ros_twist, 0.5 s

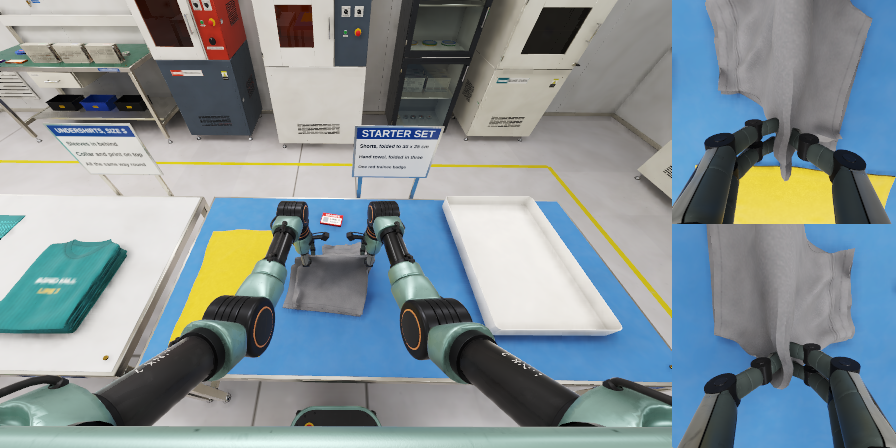R 591 -102 143, 3 10 -99, 100 -1 3, 1, tips 0 -9 143, 12 9 145, -12 10 145. L 594 91 142, 3 -10 -99, -100 1 -4, 5, tips 0 11 143, 12 -12 145, -12 -11 145. Base. Head 0 50. Camera 133 0 877, 64 0 -77, 0 -100 0

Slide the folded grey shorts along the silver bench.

right_twist: {linear: {x: 0.000, y: -0.001, z: 0.021}, angular: {x: 0.00, y: 0.00, z: 0.00}}
right_gripper: {position: 0.000}
right_thumb: {thumb_x: 0.000, thumb_y: 0.000, thumb_z: 0.000}
right_index: {index_x: 0.000, index_y: 0.000, index_z: 0.000}
right_middle: {middle_x: 0.000, middle_y: 0.000, middle_z: 0.000}
left_twist: {linear: {x: 0.000, y: 0.000, z: 0.022}, angular: {x: 0.00, y: 0.00, z: 0.00}}
left_gripper: {position: 0.000}
left_thumb: {thumb_x: 0.000, thumb_y: 0.000, thumb_z: 0.000}
left_index: {index_x: 0.000, index_y: 0.000, index_z: 0.000}
left_middle: {middle_x: 0.000, middle_y: 0.000, middle_z: 0.000}
cmd_vel: {linear: {x: 0.000, y: 0.000}, angular: {z: 0.000}}
head: {pan: 0.00, tilt: 0.00}
